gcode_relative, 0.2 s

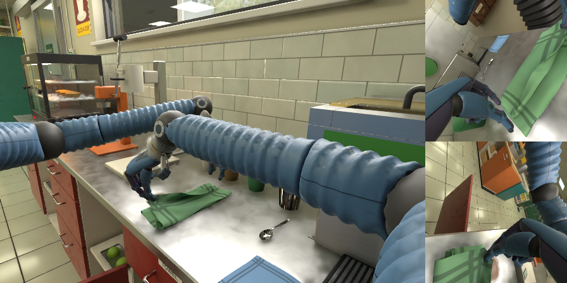R 535 394 962, 26 16 -95, -61 79 -3, 0, tips 16 32 144, 15 45 143, 6 39 72, -9 36 57. L 784 383 961, 10 2 -100, 17 98 4, 25, tips 16 -12 144, 15 -69 142, 6 -36 80, -9 -31 71. Camera 224 -176 1301, 67 69 -27, 72 -70 1

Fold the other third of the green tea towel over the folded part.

T1 G91 G1 X-4.6 Y2.1 Z1.6
T2 G91 G1 X0.0 Y0.0 Z0.0 A0.0 B0.0 C0.0 S23.0
